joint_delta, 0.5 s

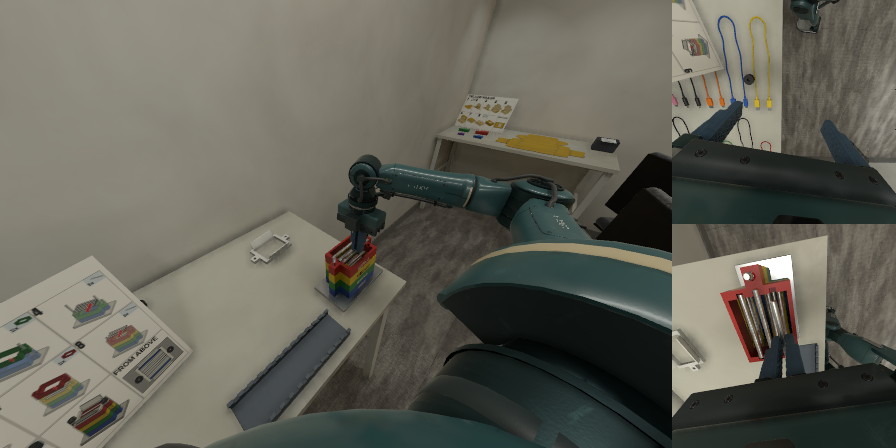R joints 64 70 -65 106 -95 92 108, 421 -356 172, -2 5 -100, -96 -27 0, 7. L joints 91 138 -85 140 -86 94 -88, 131 459 227, 0 0 -100, -100 0 0, 110. Torso joints 440. Base. Head -36 37. Camera 100 -51 582, 64 -47 -61, -59 -81 0

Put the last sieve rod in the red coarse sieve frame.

R486501495489487479526493 B500500500
